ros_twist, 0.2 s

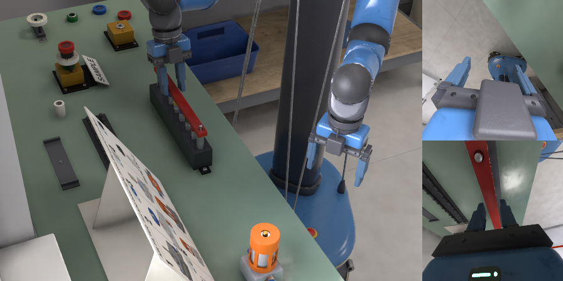R 422 -157 959, 15 19 -97, -80 60 0, 34. L 519 299 982, 0 0 -100, 0 -100 0, 94. Base. Camera 1588 572 1980, -67 -35 -65, -49 87 2

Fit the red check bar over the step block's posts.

right_twist: {linear: {x: 0.001, y: 0.000, z: 0.005}, angular: {x: 0.00, y: 0.00, z: 0.00}}
right_gripper: {position: 0.050}
left_twist: {linear: {x: 0.000, y: 0.000, z: 0.000}, angular: {x: 0.00, y: 0.00, z: 0.00}}
left_gripper: {position: 0.094}
cmd_vel: {linear: {x: 0.000, y: 0.000}, angular: {z: 0.00}}
